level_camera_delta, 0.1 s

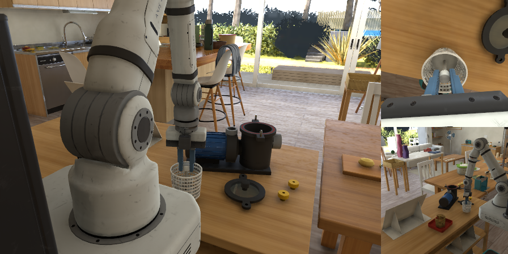R -10 407 724, 0 100 0, 99 0 -11, 20. Base. Camera 528, 0 36 93, 100 -1 0

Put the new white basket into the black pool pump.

R501487500500500500480 B500500500
